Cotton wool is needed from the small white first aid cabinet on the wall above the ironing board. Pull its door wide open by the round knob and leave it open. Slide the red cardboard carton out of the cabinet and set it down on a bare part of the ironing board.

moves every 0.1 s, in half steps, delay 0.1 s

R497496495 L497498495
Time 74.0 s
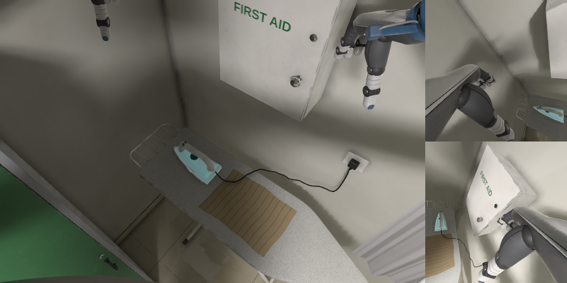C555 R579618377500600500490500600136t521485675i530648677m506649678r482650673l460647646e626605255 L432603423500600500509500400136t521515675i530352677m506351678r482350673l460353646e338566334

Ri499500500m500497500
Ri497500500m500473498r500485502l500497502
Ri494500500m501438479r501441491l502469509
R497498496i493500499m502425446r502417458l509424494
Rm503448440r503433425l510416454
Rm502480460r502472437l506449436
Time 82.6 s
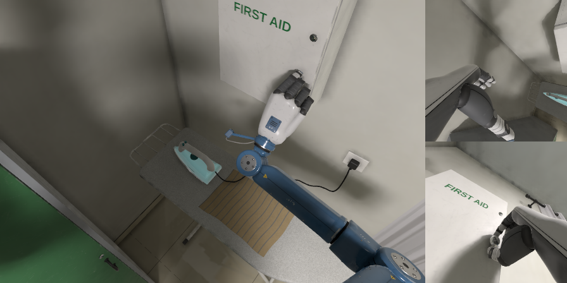C555 R558656412558499582511401492013t522542675i522592677m509562604r486557592l470556583e595687278 L442570421481597484529490405136t521515675i530352677m506351678r482350673l460353646e387551327

Rt501511497i501489497m500500499r500501499l500500499
Rt502524493i503477493m500500495r500500496l500500496
Rt502526491i504475491r500500496
Rt502526492i504474492m500500495r500500496l501501496
Rm500500496r500500496l501501497
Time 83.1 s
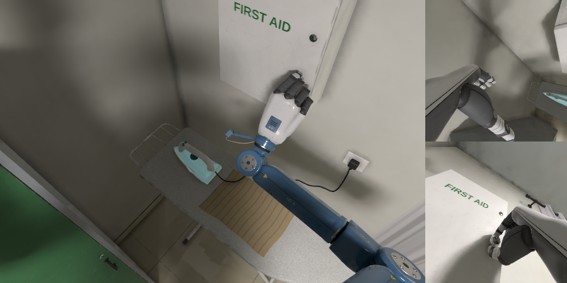C555 R558656412558499582511401492010t522544675i522590677m509561600r486557589l470556580e595687278 L442570421481597484529490405136t521515675i530352677m506351678r482350673l460353646e387551327

Rm500500496r500501496l501501497
Ri504475491m500500496r499501496l500501497
Rm500500496r499501496l500501497
Rm500500496r499501496l500501497
R493496493m500501496l500501497
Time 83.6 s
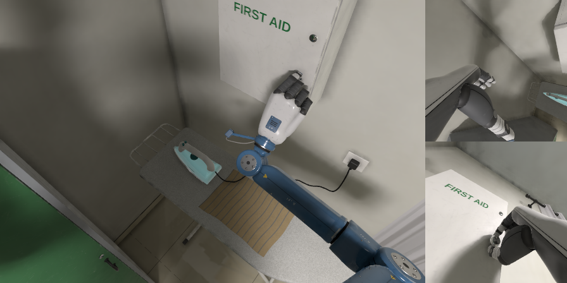C555 R558656412558499582511401492010t521544676i523589677m509562593r486558583l469558575e595687278 L442570421481597484529490405136t521515675i530352677m506351678r482350673l460353646e387551327

R489496488502502498500r500502498l500501498
R482496483t503526491m500502498
R474496475502504498500e487510509
R462496465502506498500r499502499e481516508
R448496455502506498500e471524508
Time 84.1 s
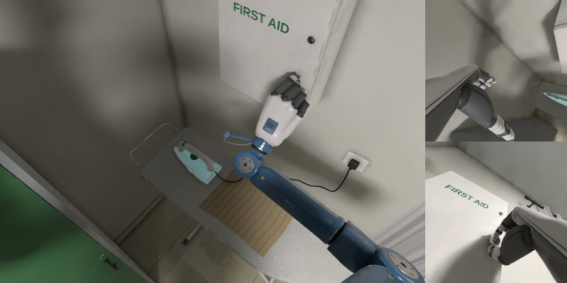C555 R555656409559499581510401491011t522544675i523589677m510564589r486560580l469559572e594688278 L442571421480597484529490405136t521515675i530352677m506351678r482350673l460353646e387551327

R437496451502508498500e461534510
R424496448504510497500e450542514
R412496448504512497500e437548521
R402496450504512497500e426550525
R393496454503514495500e414552530
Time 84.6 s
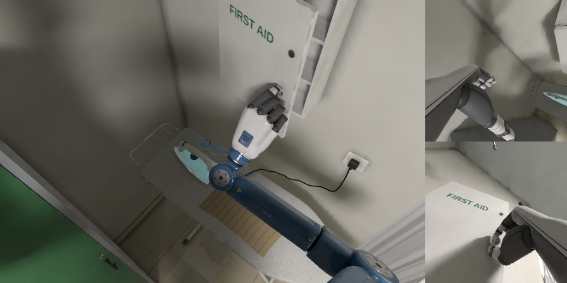C555 R539656397566497575508401490011t521544675i523589677m510564589r485561580l469559572e584696279 L442570421481597484529490405136t521515675i530352677m506351678r482350673l460353646e387551327

R388496461505514495500e405550533
R383496468505512493500e397546537
R379496477503512493500e396540539
R377496486503512493500t506525492e391532544
R376494494502512491500e389524547
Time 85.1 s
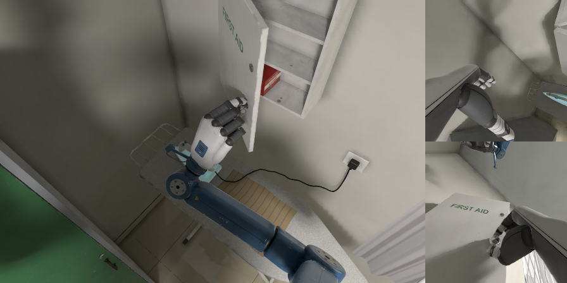C555 R512656388575495566504401488010t520545675i522590677m510564589r485561580l469559572e560709286 L442570421480597484529490405136t521515675i530352677m506351678r482350673l460353646e387551327

R378494504502510491500e387516547
R378496514502510491500e387508549
R382494524502510491500e386496552
R384494533502510491500e386488553
R390494541500510492500e386480553
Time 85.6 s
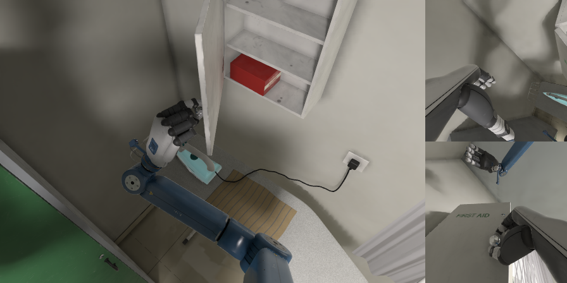C555 R483657389583492556499401487011t521545675i522590677m510564589r485561580l469559572e529714297 L442570421481597484529490405136t521515675i530352677m506351678r482350673l460353646e388551327

R393494548498510492500e387470555
R399494555498510492500
R409494557498510492500
R422494557497510495500e415444562
R437494551497508496500e434434568
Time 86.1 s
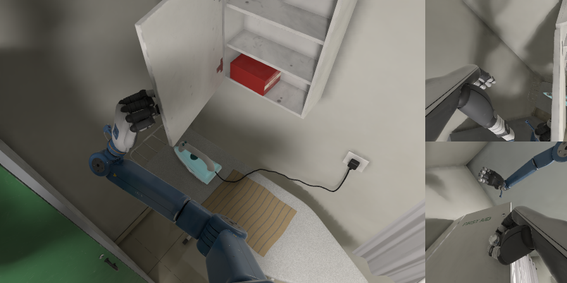C555 R457657401588488545493401488009t523546675i523588677m510564589r485561580l469559572e500707308 L441570421481597484529490405136t521515675i530352677m506351678r482350673l460353646e388551327

R450494545497506496500e448432564
R463494538498504498500e453438552
R471494530496504501500e459446541
R482494520496502501500e467462527
hold
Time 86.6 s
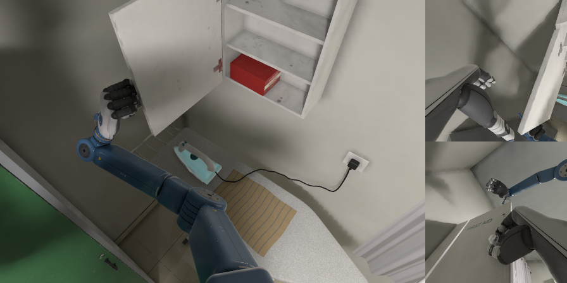C555 R445657411591487540490401489007t524547675i523586676m510564589r485561580l469559572e486692322 L441570421481597484529490405136t521515675i530352677m506351678r482350673l460353646e387551327

Rt501524492i503477492
hold
Rt500517495i502484495
Rt500518495
Rt500515496i502486496
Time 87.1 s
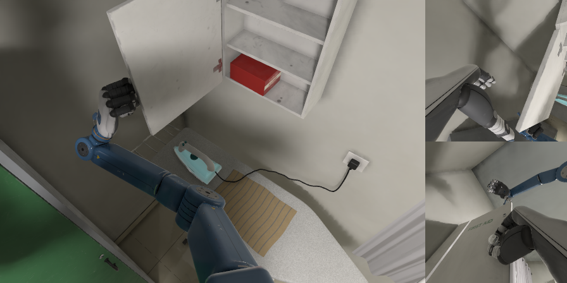C555 R445656412591487541490401490007t524546675i522586676m510564589r485561580l469559572e485690323 L441570421481597484529490405136t521515675i530352677m506351678r482350673l460353646e387551327

Rt500508498i501493498
Rt500500499i500499500
Rt500499500i500501500
hold
Ri500501500
Rt500499500i500502500
Rt500495500i500506501m500500501r500500501l500500501
Rt498488500i499514501m500500503r500500504l500499502
R502496498t497482501i499521502m499498510r500499506l501497507
Ri499517501m499499508r501495507l501498504
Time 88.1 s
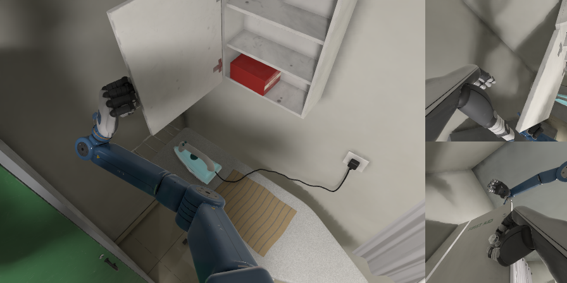C555 R445656412591487540491401490019t523538675i522594677m510564590r485561581l468559573e485690323 L441570421481597484529490405136t521515675i530352677m506351678r482350673l460353646e387551327

Rt499494501i500506501m500500509r500497508l501498507
Rm500500507r500499506l501499506
Ri500498500m500499506r500501504l501499505
Rr500500503
hold
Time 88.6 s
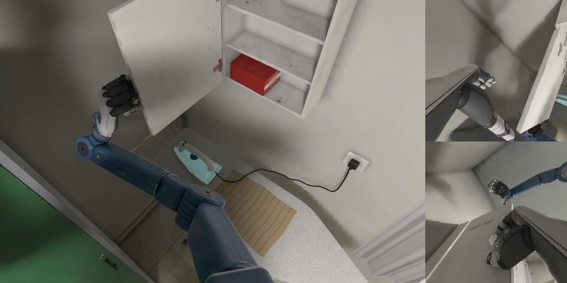C555 R445656412591487540491401490037t521526677i521607678m509562605r486558592l470555584e485690323 L441570421481597484529490405136t521515675i530352677m506351678r482350673l460353646e387551327

Rl500500501
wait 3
R504498497
hold
hold
R503496495
hold
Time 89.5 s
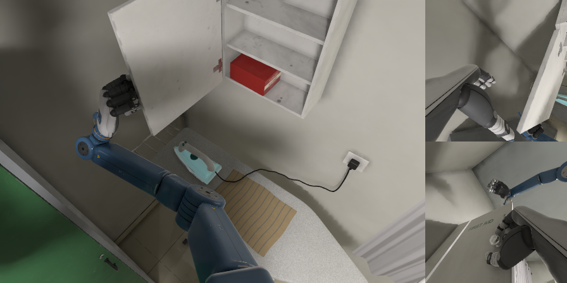C555 R445656412591487540491401490037t521526677i521607678m509561605r486557594l469555585e485690323 L441570421481597484529490405136t521515675i530352677m506351678r482350673l460353646e387551327

hold
R498500498499498494500
R493502504496496489500e512492510
R485510507492492481500e524488518
R477520509487488476500e531484520
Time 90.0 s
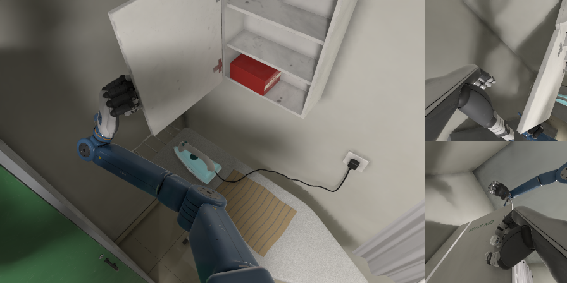C555 R444657412590485542487401491037t521526677i521607678m509561605r486557594l469555585e487690324 L441570421481597484529490405136t521515675i530352677m506351678r482350673l460353646e387551327

R464546511483486469500e521492512
R451570512483484467500e505504497
R445594509483484469500e485526475
R446606505483482475500e472532463
R459620498484484481500
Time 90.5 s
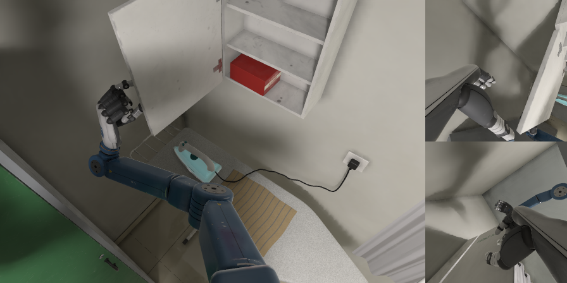C555 R434669417579469553463407500037t521526677i521607678m509561605r486557594l469555585e491691325 L442570421481597484529490405136t521515675i530352677m506351678r482350673l460353646e387551327

R476622495487484486500
R502626491488486492500
R523622491487486498500
R549614490489488504500
R571602490491490508500
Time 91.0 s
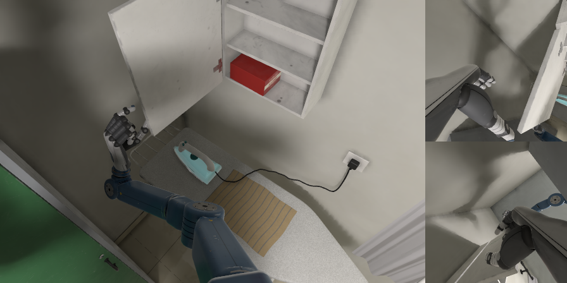C555 R429700417568466566452412504037t521526677i521607678m509561605r486557594l469555585e487699315 L441570421481597484529490405136t521515675i530352677m506351678r482350673l460353646e387551327

R592586490493490514500
R605568493493490516500
R616550497493492518500
R622532500496492519500
R626512505496492523500
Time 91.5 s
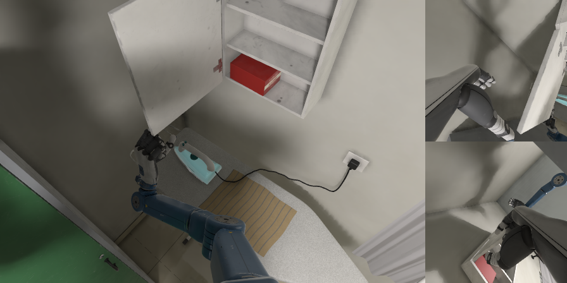C555 R452722417564478574461408506037t521526677i521607678m509561605r486557594l469555585e503707308 L441570421481597484529490405136t521515675i530352677m506351678r482350673l460353646e387551327

R627498511495492524500e609500494
R624478516495494526500e612490498
R622466520495494526500e611484496
R617452525493492528500e607478493
R612442530491492528500e605470493
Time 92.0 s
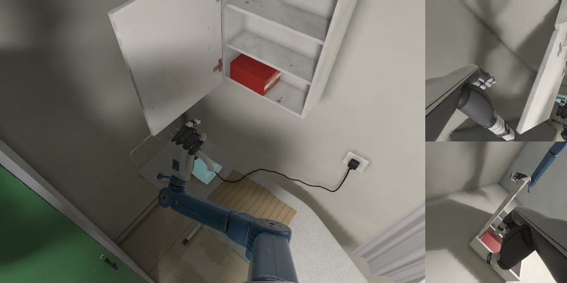C555 R483722421561496579481402510037t521526677i521607678m509561605r486557594l469555585e534707306 L442570421481597484529490405136t521515675i530352677m506351678r482350673l460353646e387551327

R599430535490490531500e597464497
R585426538488490531500e586464499
R566432536487490529500e567464501
R549442531489492525500
R534458528493494516500
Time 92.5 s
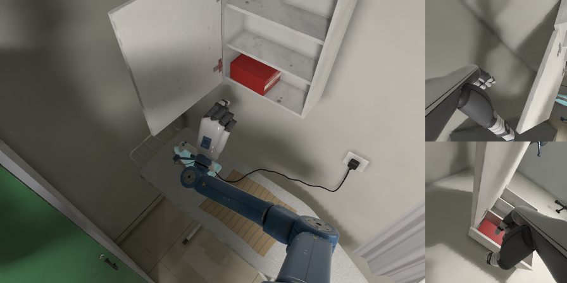C555 R507708431551521583507402520037t521526677i521607678m509562605r486557594l469555585e560698303 L442570421481597484529490405136t521515675i530352677m506351678r482350673l460353646e387551327

R523470524497498507500
R513484514
hold
hold
hold
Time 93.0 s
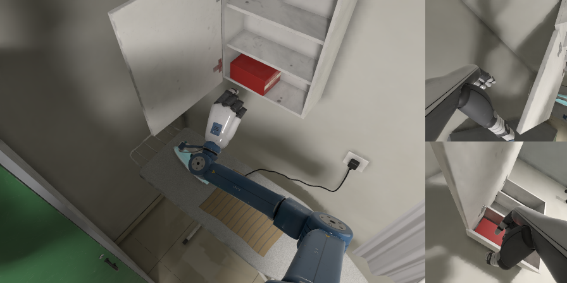C555 R513702436547528584513404524037t521526677i521607678m509562605r486557594l469555585e566695304 L442570421481597484529490405136t521515675i530352677m506351678r482350673l460353646e387551327

R497496495500500500500
hold
Rt500497501i500504500m500501502
Rt500479502i501520498m499506516r500500508l501500502
R498498498t500453495i501553486m497540546r497515539l501499520
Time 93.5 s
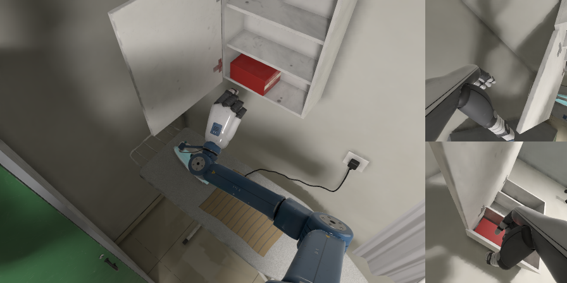C555 R513702436547528584513404524038t521525677i521608678m509562606r486557594l469555585e566695304 L442570421481597484529490405136t521515675i530352677m506351678r482350673l460353646e387551327

Rt500436479i507560478m497586548r494564562l495531557
Rt498448474i508547476m498608521r495614540l488591552
Rt497471480m500579495r495600508l485619504
Rt501490490i502512490r503553489l487585472
Rt502496494m500511494r503519491l499530478
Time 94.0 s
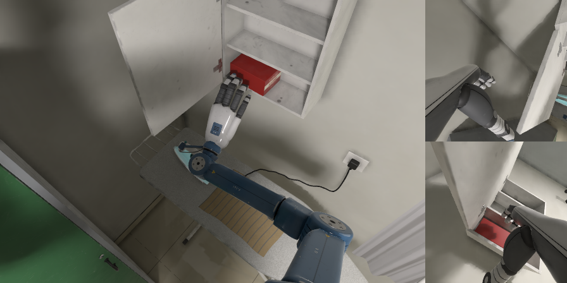C555 R513702436547528584513404524136t520451654i529679652m505674654r479664655l458645644e566695304 L442570421481597484529490405136t521515675i530352677m506351678r482350673l460353646e387551327

Rm500503498r503511493l502507492
R498496498498500500500t500501500i500498502m500498502r501503500l504501499
R502490510493498504500t500505504i500494507m500494507r500497504l502498503
R508484521487498509500t500506504i500495505m500496505
R517480531482496512500t500506503i500495505m500496505r500495505l502495505
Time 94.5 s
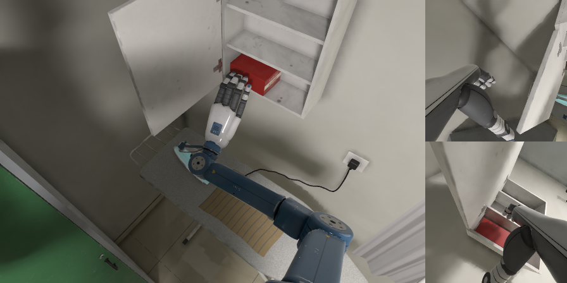C555 R513702437547530583514405526136t521450651i530682650m506682652r482682648l457676620e566694304 L442570421481597484529490405136t521515675i530352677m506351678r482350673l460353646e387551327

R522482536478496513500t500505504i500495505m500495505r500496505
R529484541482496510500t500501501i500499501m500499501e516472521
R528490537487496507500t500504502i500498501m500498500r500499501
R524496530t500501502i501500500m500499500l500501499
R518496521t500501501i500498502l500501500
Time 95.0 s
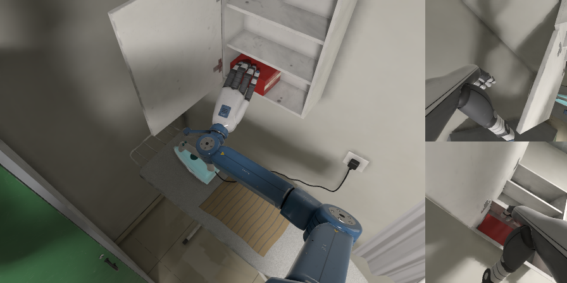C555 R519700447541546579521411541136t521456655i530676656m506677657r482676654l458671625e570689307 L442570421481597484529490405136t521515675i530352677m506351678r482350673l460353646e387551327

R508496509t500503502i500497502m500498502
R502496500t501500500i500501500m500501500l500501500
Rt500502502i499500500m500501500l500499501
Rt500498501i500500501m500499501r500498502l501498503
Rt500503504i500495504m500495505r500495505l501495505
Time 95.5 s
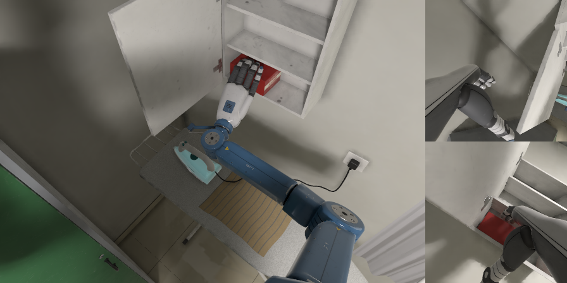C555 R522700450541547578521412542136t522459658i530675657m506676658r482676653l458671626e571688308 L442570421481597484529490405136t521515675i530352677m506351678r482350673l460353646e387551327

Rt500507505i500492507m500492508r500492507l501493507
Rt500510507i500490509m500490509r500490508l501491508
Rt500508505i500490508m500494504r500494504l501496504
Rt500505503i500495504m500494504r500495504l500496503
Rt500503501i500500499m500499500r500497503l500497502
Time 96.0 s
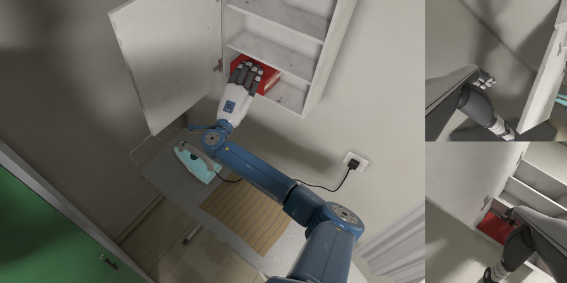C555 R522699450541547579521412542136t522469666i530665667m506666667r482665663l460661635e571688308 L442570421481597484529490405136t521515675i530352677m506351678r482350673l460353646e387551327

Rt500496499i500497501r500495504l500495504
Rt500492496i500495502m500499499r500496503
Rr500497501
Rt500502500i500492505m500495504r500497501l500497502
R498500498498500502500l500495503
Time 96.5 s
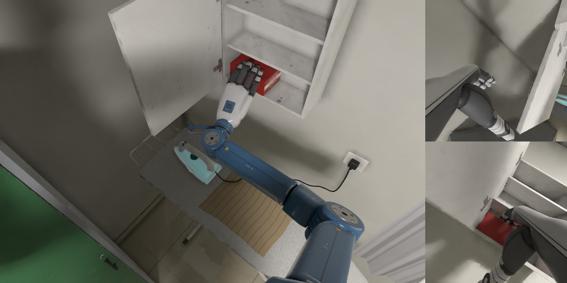C555 R522699450541546579521411541136t522465664i530663668m506664667r482662666l460656639e571688308 L442570421481597484529490405136t521515675i530352677m506351678r482350673l460353646e387551327

hold
Rm500497501
Rt500497499i500500499m500499500r500502499l500506496
Rt502502502r500502498
Rt501504502r500502498l500505497
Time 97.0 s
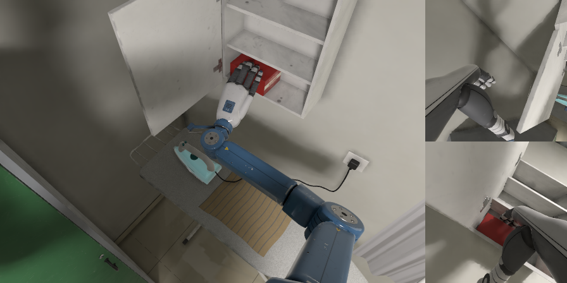C555 R522699450541546579521411541136t522468666i530662670m506662670r482661666l460653641e570688308 L442570421481597484529490405136t521515675i530352677m506351678r482350673l460353646e387551327

Rt501504502i500497501m500497501l500502499
Rt499501500r500500501
Rm500497501r500501500l500499500
R501502494t499503502i500498500m500498500r500497502l500496503
R506502491t499504503i500499501r500494503l500496503
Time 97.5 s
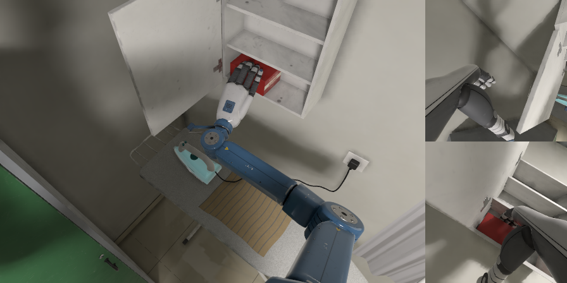C555 R522699450541546579522411541136t522472668i530663668m506663670r482663665l460658639e570688308 L442570421481597484529490405136t521515675i530352677m506351678r482350673l460353646e387551327

R515502485i500499500
R522500479i500499500m500498500r500499500
R527500474t500502500i500497501r499498501
R529500472t500505501i500495503m499497501
R529500474t500505501r500498501
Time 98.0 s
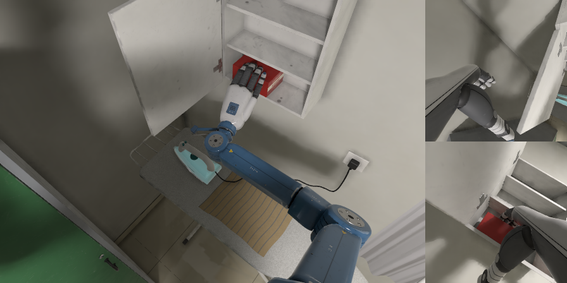C555 R525699447540547579521412542136t521476671i530663668m506664669r483662666l460653642e575687304 L442570421481597484529490405136t521515675i530352677m506351678r482350673l460353646e387551327

R527502474r500497501
R524502477e518490490
R518502480
R512502487
hold
